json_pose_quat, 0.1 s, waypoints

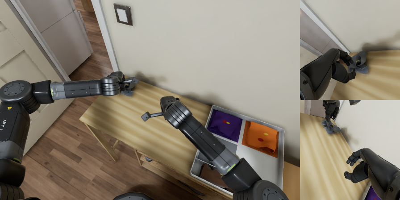R 538 24 974, 7 4 -100, 83 56 8, 26, tips 15 26 124, 24 67 125, 6 67 126, -10 40 66, -21 39 59. L 602 302 958, 21 6 -98, -78 -59 -21, 27, tips 15 -26 124, 24 -68 126, 6 -68 125, -10 -40 66, -21 -39 60. Base. Camera 182 -123 1613, 50 31 -81, 47 -88 -5
{"right": {"position": [0.538, 0.024, 0.974], "rotation": [0.021, 0.468, 0.883, 0.034], "gripper": 0.026, "thumb": [0.015, 0.026, 0.124], "index": [0.024, 0.067, 0.125], "middle": [0.006, 0.067, 0.126], "ring": [-0.010, 0.040, 0.066], "little": [-0.021, 0.039, 0.059]}, "left": {"position": [0.602, 0.302, 0.958], "rotation": [0.076, -0.888, 0.446, -0.080], "gripper": 0.027, "thumb": [0.015, -0.026, 0.124], "index": [0.024, -0.068, 0.126], "middle": [0.006, -0.068, 0.125], "ring": [-0.010, -0.040, 0.066], "little": [-0.021, -0.039, 0.060]}, "base": [0.000, 0.000, 0.000]}

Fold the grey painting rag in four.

{"right": {"position": [0.539, 0.024, 0.974], "rotation": [0.019, 0.469, 0.882, 0.034], "gripper": 0.025, "thumb": [0.015, 0.027, 0.125], "ring": [-0.010, 0.040, 0.067], "little": [-0.021, 0.039, 0.060]}, "left": {"position": [0.611, 0.302, 0.949], "rotation": [0.084, -0.911, 0.399, -0.065], "gripper": 0.024, "thumb": [0.015, -0.029, 0.124], "index": [0.024, -0.065, 0.125], "middle": [0.006, -0.066, 0.125], "ring": [-0.010, -0.040, 0.065], "little": [-0.021, -0.039, 0.059]}}
